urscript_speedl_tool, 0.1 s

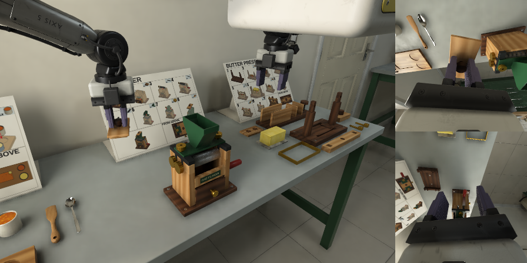R 229 210 745, 0 100 0, 76 0 -65, 60. L -201 247 551, 0 100 0, 97 0 22, 20. Base. Camera 1349, 0 45 89, 100 1 0

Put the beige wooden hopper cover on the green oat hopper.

speedl(in_tool([0.000, 0.000, 0.000, 0.00, 0.00, 0.00]), a=5) # right
rq_move(93) # right
speedl(in_tool([-0.028, 0.158, -0.082, 0.00, 0.00, -0.39]), a=5) # left
rq_move(216) # left
set_base([0.000, 0.000, 0.00])
